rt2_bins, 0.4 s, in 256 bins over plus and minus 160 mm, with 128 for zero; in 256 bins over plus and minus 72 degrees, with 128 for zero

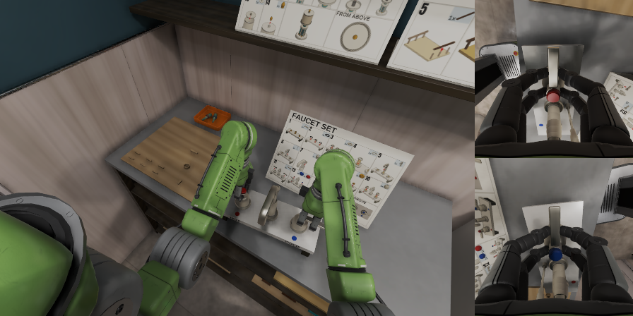R 490 -71 941, 1 0 -100, -98 18 -1, 9, tips 19 -10 146, 18 15 145, -18 18 146, -18 -13 146. L 514 166 939, 0 0 -100, 99 -13 1, 9, tips 19 11 146, 18 -14 146, -18 -16 146, -18 15 145. Base. Head 20 49. Camera 106 26 1600, 62 22 -75, 34 -94 0

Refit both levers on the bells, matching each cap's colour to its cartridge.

0 130 128 128 128 128 144 255 128 128 128 128 128 128 128 128 128 128 128 129 128 128 128 128 128 128 255 128 128 128 128 128 128 128 128 128 128 128 128 128 128 128 128 128
